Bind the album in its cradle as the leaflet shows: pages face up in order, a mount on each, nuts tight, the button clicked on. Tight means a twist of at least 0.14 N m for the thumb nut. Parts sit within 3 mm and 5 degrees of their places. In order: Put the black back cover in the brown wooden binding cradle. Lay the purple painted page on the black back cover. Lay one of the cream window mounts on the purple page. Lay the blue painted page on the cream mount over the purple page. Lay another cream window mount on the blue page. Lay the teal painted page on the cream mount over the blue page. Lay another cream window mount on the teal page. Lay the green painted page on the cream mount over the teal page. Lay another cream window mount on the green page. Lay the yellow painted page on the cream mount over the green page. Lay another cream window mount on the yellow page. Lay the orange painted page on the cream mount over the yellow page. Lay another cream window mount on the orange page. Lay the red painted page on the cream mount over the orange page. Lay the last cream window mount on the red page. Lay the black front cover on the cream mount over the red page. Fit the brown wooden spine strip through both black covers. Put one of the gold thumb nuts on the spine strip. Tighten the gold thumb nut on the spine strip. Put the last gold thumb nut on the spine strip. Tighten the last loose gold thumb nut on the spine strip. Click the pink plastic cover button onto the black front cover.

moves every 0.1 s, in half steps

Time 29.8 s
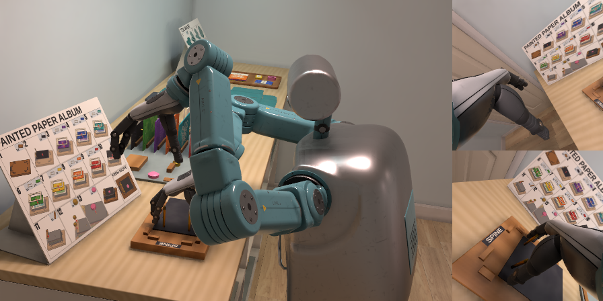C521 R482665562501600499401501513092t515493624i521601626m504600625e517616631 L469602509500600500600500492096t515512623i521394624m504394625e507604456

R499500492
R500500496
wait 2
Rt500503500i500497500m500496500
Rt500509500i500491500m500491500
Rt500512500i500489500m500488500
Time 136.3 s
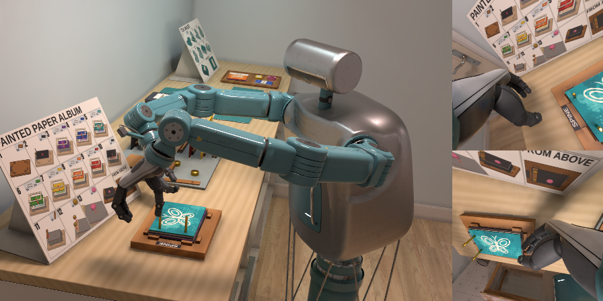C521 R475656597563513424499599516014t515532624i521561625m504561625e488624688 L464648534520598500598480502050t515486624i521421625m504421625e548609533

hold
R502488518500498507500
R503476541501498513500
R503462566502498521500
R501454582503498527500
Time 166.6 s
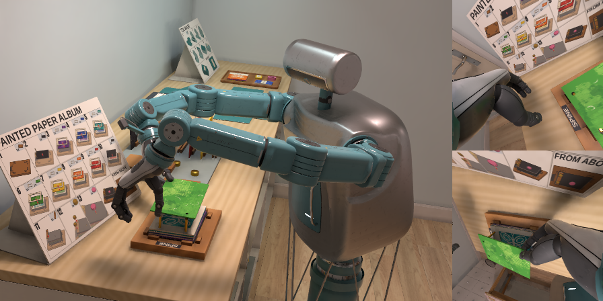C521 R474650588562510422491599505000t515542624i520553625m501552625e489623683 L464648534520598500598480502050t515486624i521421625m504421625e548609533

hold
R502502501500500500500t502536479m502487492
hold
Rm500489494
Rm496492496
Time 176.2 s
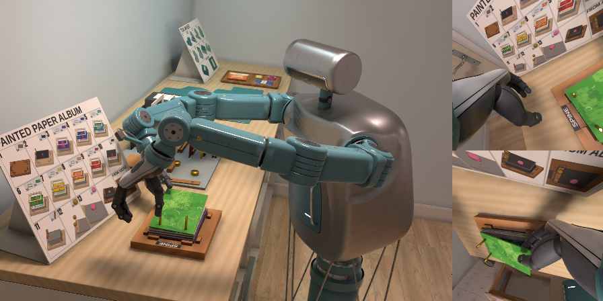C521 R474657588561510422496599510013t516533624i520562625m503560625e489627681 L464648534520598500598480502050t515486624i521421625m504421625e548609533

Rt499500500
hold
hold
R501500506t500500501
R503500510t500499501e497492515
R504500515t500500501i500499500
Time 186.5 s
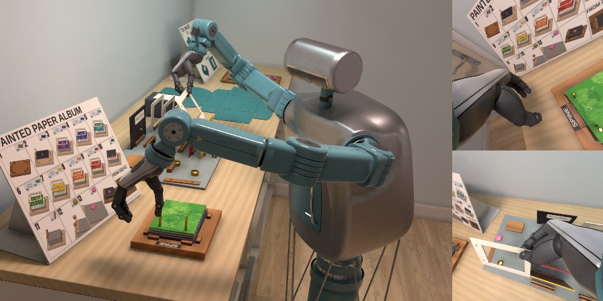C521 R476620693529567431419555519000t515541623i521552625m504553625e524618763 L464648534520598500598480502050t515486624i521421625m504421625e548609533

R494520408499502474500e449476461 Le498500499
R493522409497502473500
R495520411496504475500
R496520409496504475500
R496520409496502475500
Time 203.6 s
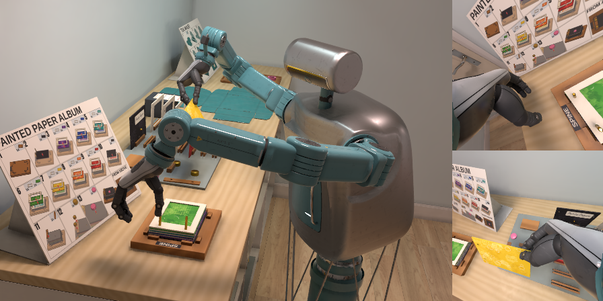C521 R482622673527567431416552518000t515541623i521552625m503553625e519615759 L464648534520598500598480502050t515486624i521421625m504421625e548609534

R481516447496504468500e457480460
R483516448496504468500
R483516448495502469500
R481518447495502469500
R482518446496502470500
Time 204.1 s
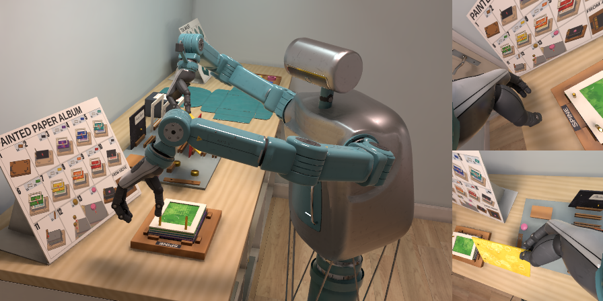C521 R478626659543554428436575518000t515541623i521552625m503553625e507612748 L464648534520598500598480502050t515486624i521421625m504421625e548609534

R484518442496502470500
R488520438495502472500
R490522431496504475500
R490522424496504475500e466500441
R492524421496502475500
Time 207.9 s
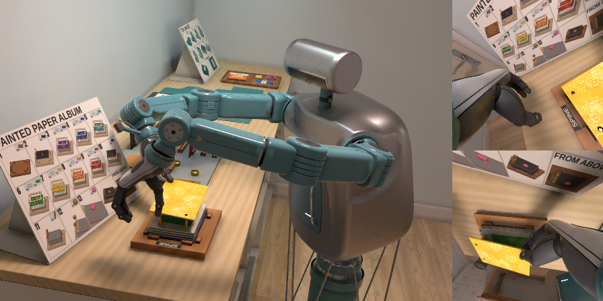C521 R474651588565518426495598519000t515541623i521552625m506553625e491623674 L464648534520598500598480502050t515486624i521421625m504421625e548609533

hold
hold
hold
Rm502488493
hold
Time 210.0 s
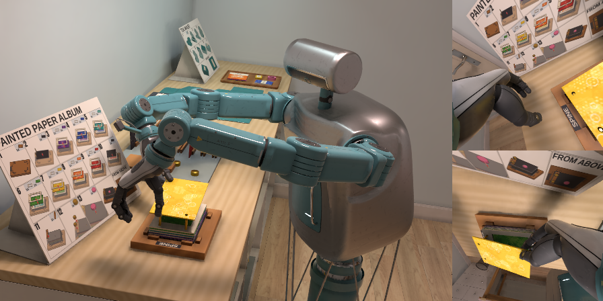C521 R473650588563518424495598519000t515541623i521552625m502552624e491623675 L464648534520598500598480502050t515486624i521421625m504421625e548609533

R500504500
R500506500
R500506500t505535480m503488493
R500506500
R500508500e498498503
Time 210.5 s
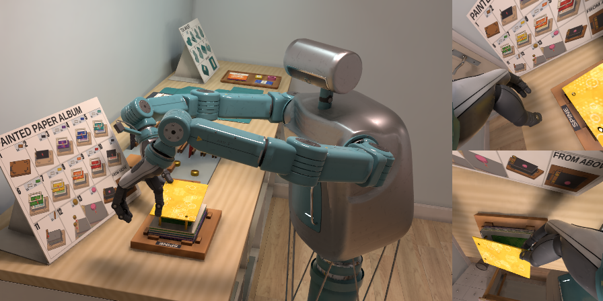C521 R473652588563518424495598519000t515541623i521552625m501552624e491624675 L464648534520598500598480502050t515486624i521421625m504421625e548609533

hold
R500502500
R500500500
hold
hold
hold
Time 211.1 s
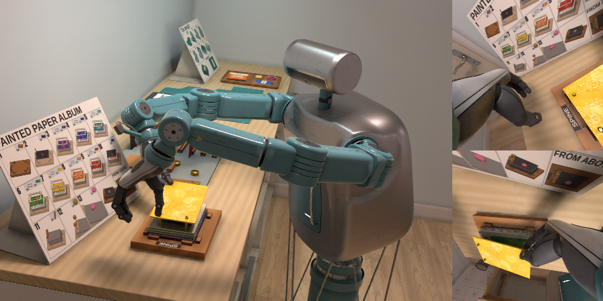C521 R474653588563518424495598519000t515541623i521552625m501552624e491624675 L464648534520598500598480502050t515486624i521421625m504421625e548609533

R500502500
R500504500
R500508500
R500510500
R500512500
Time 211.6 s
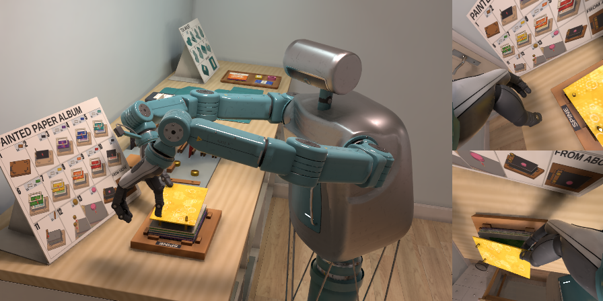C521 R474655588563518424495598519000t515541623i521552625m501552624e491624675 L464648534520598500598480502050t515486624i521421625m504421625e548609533

R499510502
R499510502t504535481m504487493
R500510500
R500508500
hold
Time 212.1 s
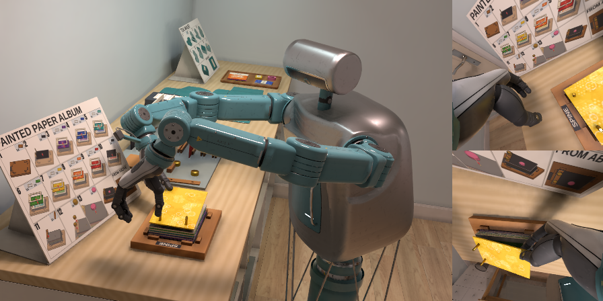C521 R473657588563518424496598519000t514541624i521552625m501552624e491626675 L464648534520598500598480502050t515486624i521421625m504421625e548609533

hold
R499500502
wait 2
Rt501519492i499487494m503493496
R500500500t500500499i500499500m500499500
Rt500499500i500501500m499501500
Rt500499500i499502500m499501500
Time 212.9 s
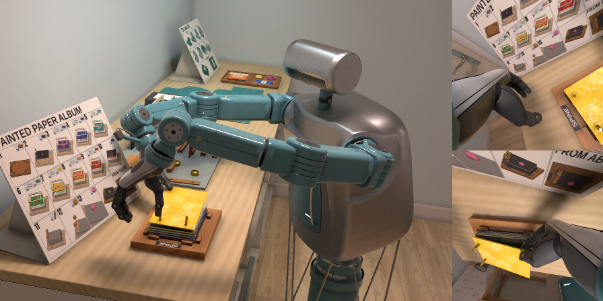C521 R473657588563518424495598519000t514538624i522553626m501553625e491626676 L464648534520598500598480502050t515486624i521421625m504421625e548609533

Rt500499500i500502500m499502500
Rt500499500i500503500m500503500
Rt500495500i500506500m500507500
Rt501495500m502506500
Rt501497500m502504500
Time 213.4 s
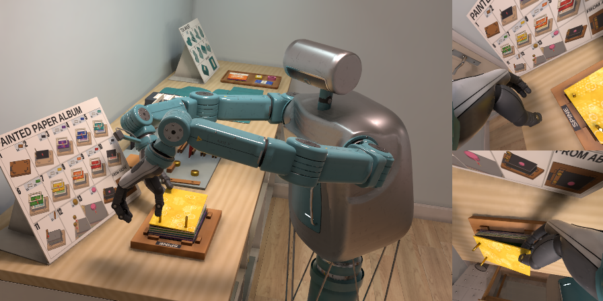C521 R473657588563518424495598519010t514534624i521559625m501559625e491626676 L464648534520598500598480502050t515486624i521421625m504421625e548609533

Ri500501500m502501500
Rm502500500
Rm501500500
hold
Rm501500501
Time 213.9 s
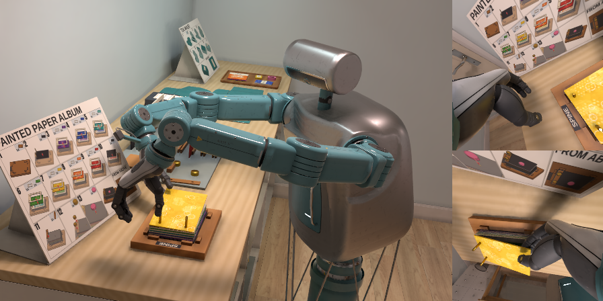C521 R473657588563518424495598519012t515533624i521560626m504560625e491626676 L464648534520598500598480502050t515486624i521421625m504421625e548609533

hold
R500500503
R501500508
R502498514m500501500
R504498518
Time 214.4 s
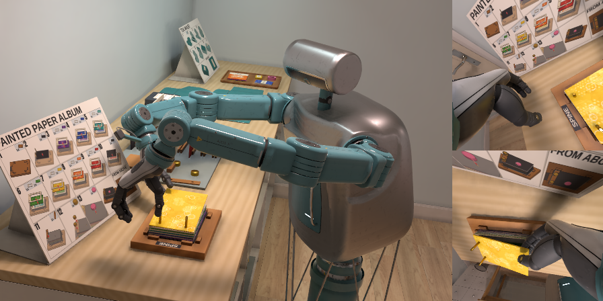C521 R474657590563518424495598519012t515533624i521560626m505560626e490626678 L464648534520598500598480502050t515486624i521421625m504421625e548609533

R505498521t500499501i500501500
R505500523
R504500522
R503498520
R502498514
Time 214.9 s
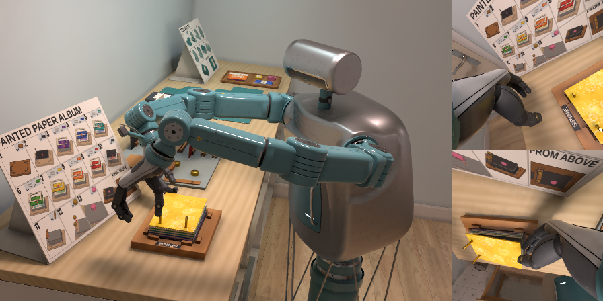C521 R475657595563518424495598519014t515532625i521562626m505561626e488626686 L464648534520598500598480501050t515486624i521421625m504421625e548609533

R502500511
hold
R500500503
hold
hold
R502488518501500506500
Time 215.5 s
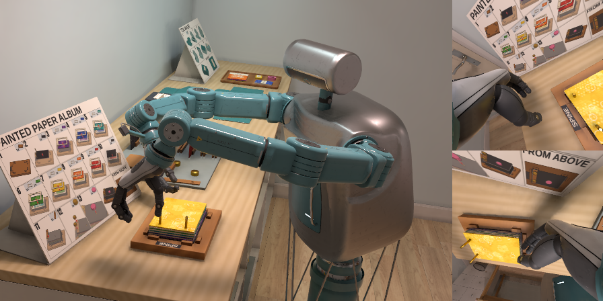C521 R475656597563518424495598519014t515532625i521562626m505561626e488626688 L464648534520598500598480502050t515486624i521421625m504421625e548609533

R503476541501498513500m499501500e497474549
R503462566501498520500
R504454581501498526500
R502450590504496530500
R502448590504496530500t500499500i500501500
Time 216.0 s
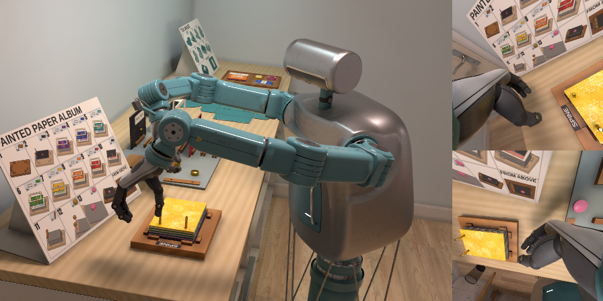C521 R476648612560529425479596520015t515532625i521562626m504562626e488618708 L464648534520598500598480501050t515486624i521421625m504421625e548609533

R503452593503496527500e523464585
R503456596503496527500
R503462596501496526500
R501464596503496524500
R499470598504496522500
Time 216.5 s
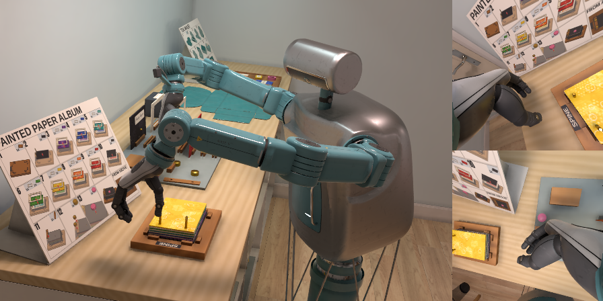C521 R476636640551546428453586521016t515531625i521562626m504562626e496612731 L464648534520598501598480501050t515486624i521421625m504421625e548609533

R501476599504496522500
R500482600502496521500e550502575
R499484602502498521500
R498486604502498521500
R498488604503496520500
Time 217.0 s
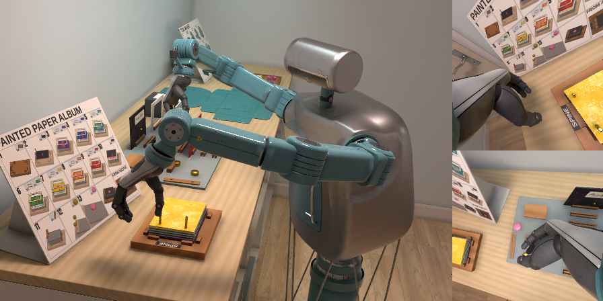C521 R475631668542557429435573522016t515531625i521562626m504562626e510613751 L464648534520598500598480501050t515486624i521421625m504421625e548609534

R498488604502496518500
R499488602502498518500
R499490602503498520500
R499490602502498521500
R499490602502498521500
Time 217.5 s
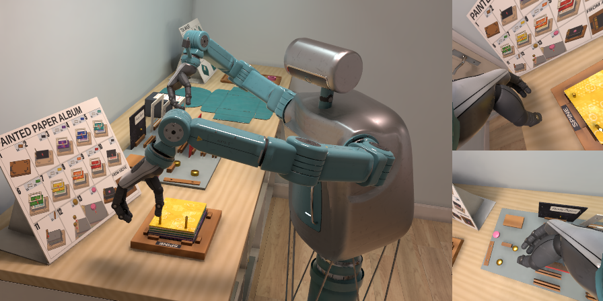C521 R474629693533565431424561521016t515531625i521562626m504562626e526620764 L464648534520598500598480501050t515486624i521421625m504421625e548609534

R500488603503498520500
R500488603503498520500
R500490603503496520500e545526520
R499492602502496521500
R499496602502498521500
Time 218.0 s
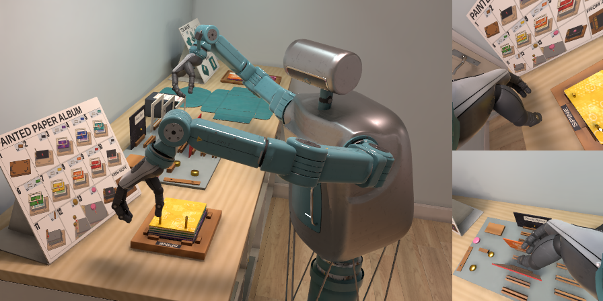C521 R474626723520572433412543520016t515531625i521562626m504562626e539626771 L464648534520598500598480502050t515486624i521421625m504421625e548610533

R499500602502498521500e540522513
R500508600502498521500i500499500
R497516601503498524500
R497518601503498524500t500501500e533524506 Le502500501
R497522601503498524500
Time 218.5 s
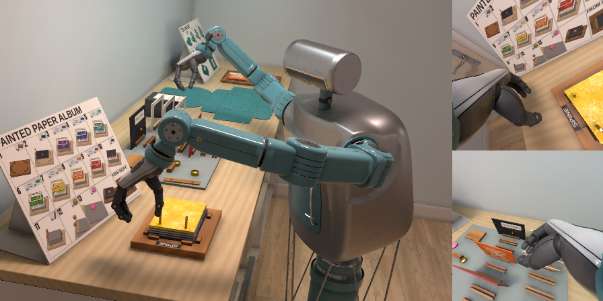C521 R473628751506575434405524519016t515531625i521562626m504562626e550632773 L464648534520598501598480501050t515486624i521421625m504421625e548609533

R496524600504498525500
R497528601504498525500
R496528595503498524500m500499500
R500538573502498518500
R499546546502498511500e507520497
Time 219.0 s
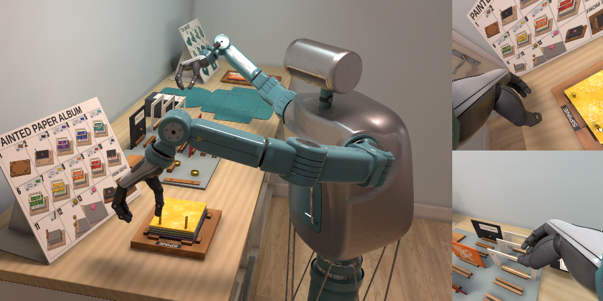C521 R471636776491576436401503517015t515532625i521562626m504561626e554635773 L464648534520598500598480501050t515486624i521421625m504421625e548609533

R500546524501500506500
R500538510i500499500
R502526501
R501520498
R500516500
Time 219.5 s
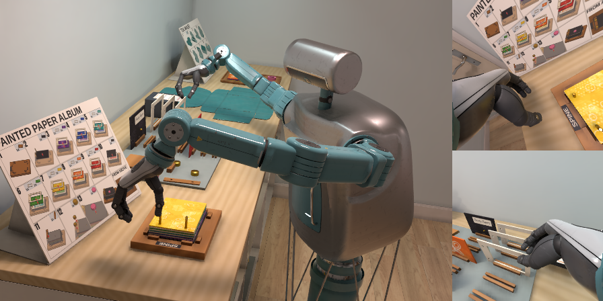C521 R471646779489576436401500517014t515532625i521561626m504561626e557639773 L464648534520598500598480502050t515486624i521421625m504421625e548609533

R500514500t500501500
R500514500
R498516499
hold
R500502500
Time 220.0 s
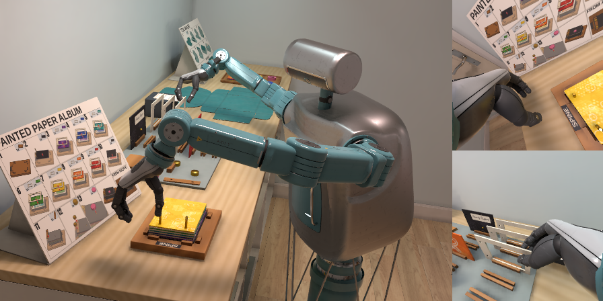C521 R471649779489576436401500517013t515533625i521561626m504561626e558640773 L464648534520598500598480502050t515486624i521421625m504421625e548610533

hold
hold
Rt500505500i500497500m500496500
Rt500507500i500494500m500494500
Rm500494500
Rt500507499i500494499m500494499
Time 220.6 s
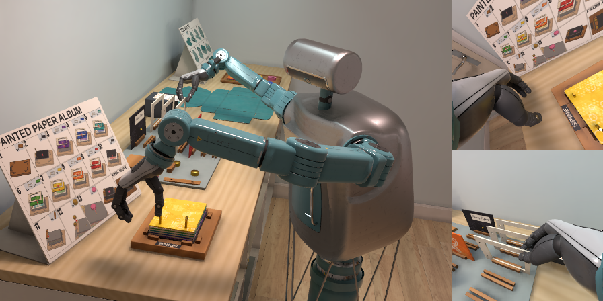C521 R471649779489576436401500517002t515539625i521555626m504555626e558640773 L464648534520598500598480502050t515486624i521421625m504421625e548610533

Rt500503499i500496500m500498499
Rt501517494i499491496m501495497
Rt504530485i498482491m501490494
Rt506539477i498476486m501487492
Rt505538478m501487493
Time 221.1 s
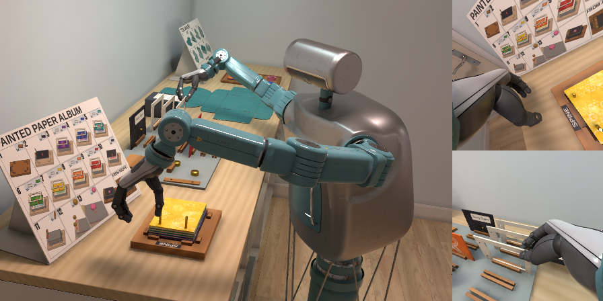C521 R471649779489576436401500517000t515542624i522553625m503554625e558640773 L464648534520598500598480502050t515486624i521421625m504421625e548610533

R500496500
R500480500
R500460497
R500434497
R498416496
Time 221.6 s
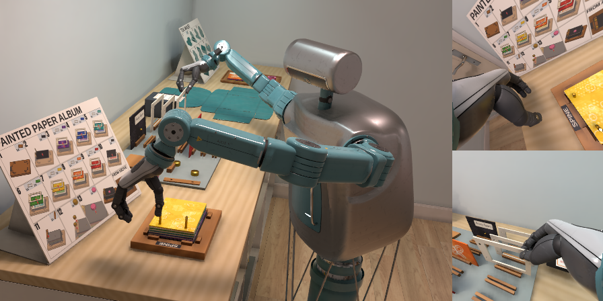C521 R471638779489576436401500517000t515542624i521553625m505554625e555637773 L464648534520598500598480502050t515486624i521421625m504421625e548610533

R500410493
R501414488
R499424480500500497500
R498436469499500494500
R498450454500500493500
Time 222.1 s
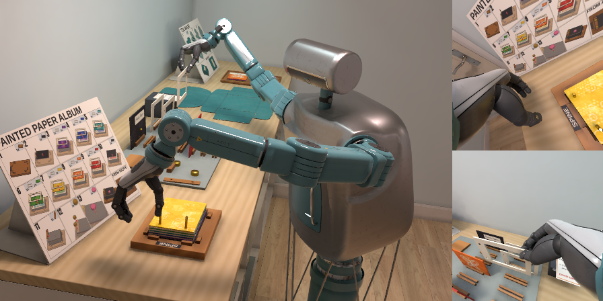C521 R471618773491576436401503517000t515542624i521553625m505554625e546629772 L464648534520598500598480502050t515486624i521421625m504421625e548610533

R497462442500500490500
R498476430499500487500
R496488419498500486500
R498496413498502486500
R499500408499502484500
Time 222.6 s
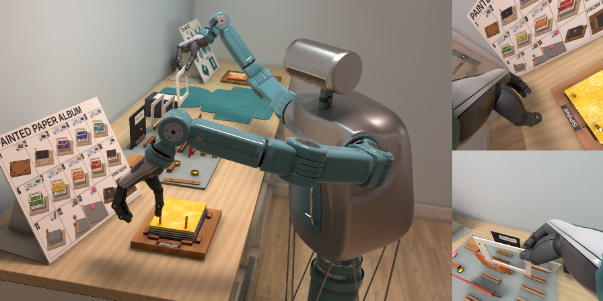C521 R471614752500576436403515518000t515542624i521553625m505554625e543627772 L464648534520598500598480502050t515486624i521421625m504421625e548610533

R498502406497500483500
R497504404497500483500
R498504406497502483500t506536479
R501504405497502483500
R499506404497500483500
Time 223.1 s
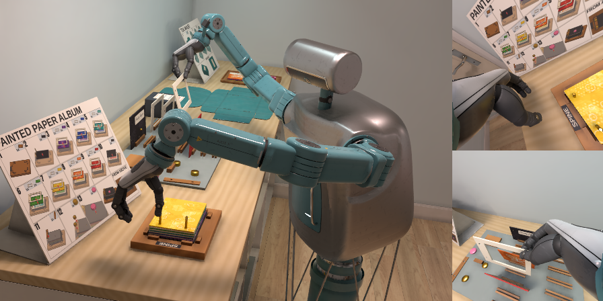C521 R471615727511575434407530519000t515542624i521553625m505554625e538624770 L464648534520598500598480502050t515486624i521421625m504421625e548610533

R498508406497500480500
R499510408496502478500
R500512407496502478500e459480478
R501516408498502479500
R503518409497502476500e458476473 Le500496500
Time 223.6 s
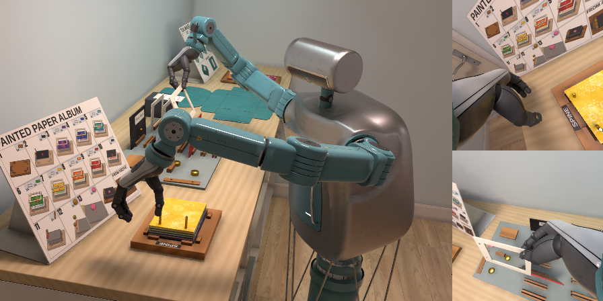C521 R472618701524569432415549519000t515542624i521553625m505554625e527619765 L464648534520598500598480502050t515486624i521421625m504421625e548609534

R501520408497502473500
R501518408496502475500
R503520409496502475500
R505520410497502476500
R503520409499502474500
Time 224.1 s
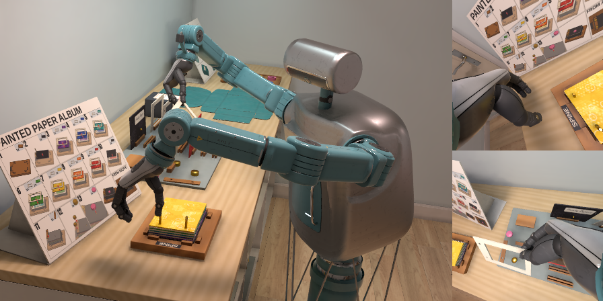C521 R473622679537561430428566519000t515542624i521553625m505554625e514614755 L464648534520598500598480502050t515486624i521421625m504421625e548609533

R503520409497502473500e453484452
R502520411496502475500
R502522411497502476500
R500524410497502476500
R499524408497504476500e459496437
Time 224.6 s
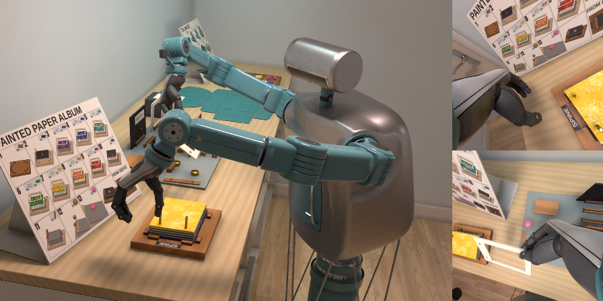C521 R474628652551548428448583519000t515542624i521553625m505554625e501612740 L464648534520598500598480502050t515486624i521421625m504421625e548609534

R500524410496504478500
R500524410496502478500
R500524410496502478500
R499524408497502480500t507536479e472504426
R499526408497502480500
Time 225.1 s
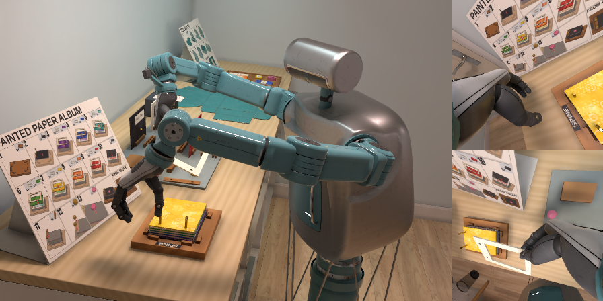C521 R474635627558535426466592518000t515542624i521553625m505554625e492612720 L464648534520598500598480502050t515486624i521421625m504421625e548609534

R499526408498502479500
R500526410498504479500
R500526410497504480500
R498526410497502483500
R496526412498502486500
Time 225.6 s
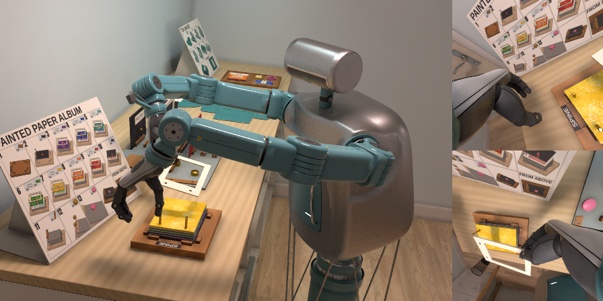C521 R474641603562523425484597516000t515542624i521553625m505554625e488618697 L464648534520598500598480502050t515486624i521421625m504421625e548609534

R496524419498502489500
R497520432499502492500
R497516449499502494500
R497512463500502497500
R498508482
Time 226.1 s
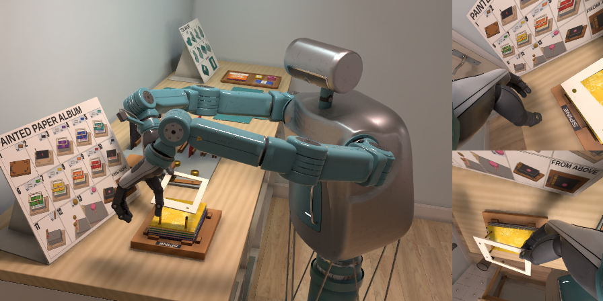C521 R474646588563518424491598516000t515542624i521553625m505554625e491621677 L464648534520598500598480502050t515486624i521421625m504421625e548609534

hold
R500500500
hold
hold
R500504500500500497500
R500508500
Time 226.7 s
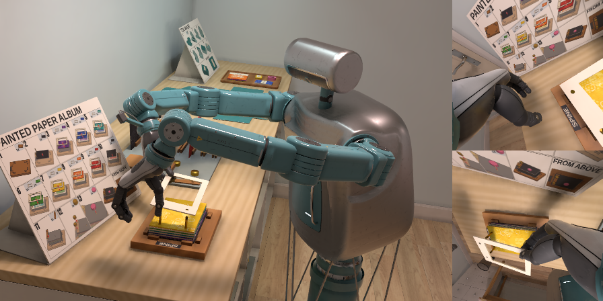C521 R474646588563518424492598516000t515542624i521553625m505554625e491621677 L464648534520598500598480502050t515486624i521421625m504421625e548609534

R500514500498500496500
R500516500498500496500e498506503
R499518502498500496500
R499518502498500496500
R502514501498498496500
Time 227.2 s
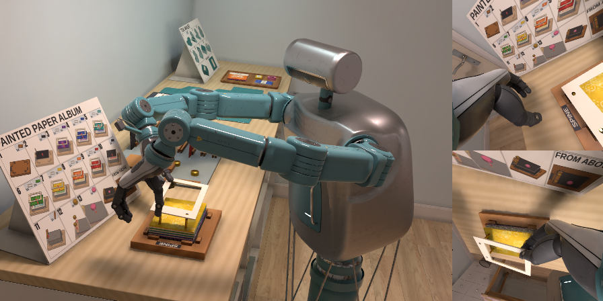C521 R474651588563514424495599514000t515542624i521553625m505554625e490624677 L464648534520598500598480502050t515486624i521421625m504421625e548609533

R502508501
R500504500
hold
hold
hold
R500498500500502500500
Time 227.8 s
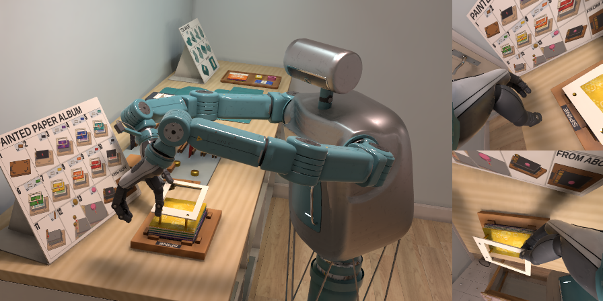C521 R474651588564513424496599514000t515542624i521553625m505554625e490625677 L464648534520598500598480502050t515486624i521421625m504421625e548609533

R498498499
hold
hold
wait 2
R498498499
hold
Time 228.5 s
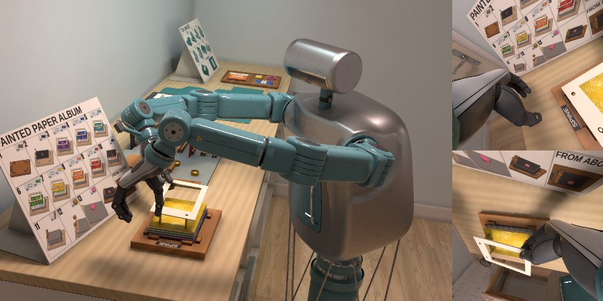C521 R473651588563513424496599514000t515542624i521553625m505554625e491625677 L464648534520598500598480501050t515486624i521421625m504421625e548609533

hold
hold
R499502502
R499504502
R500506500
R500506500
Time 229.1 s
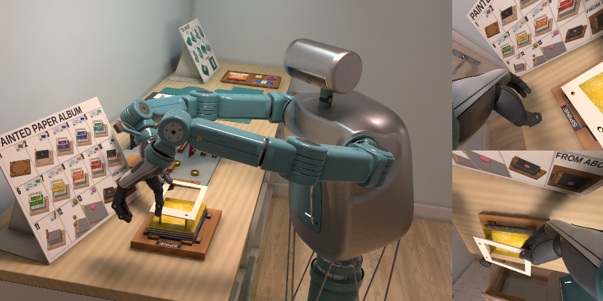C521 R473652588563513424496599514000t515542624i521553625m505554625e491625677 L464648534520598500598480502050t515486624i521421625m504421625e548609533

R500508500
R500508500
R500506500
R500504500
hold
